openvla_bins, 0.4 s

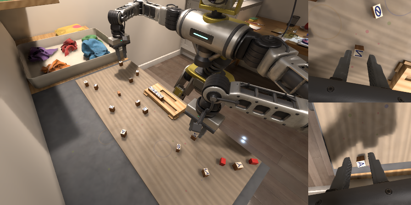R -192 -274 837, -2 68 73, -70 51 -49, 32. L 156 106 516, -2 68 74, -70 -54 48, 31. Base. Camera 513, 2 -68 -73

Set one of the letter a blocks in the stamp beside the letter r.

116 124 148 128 126 127 74 128 128 128 128 128 128 72 128 128 128
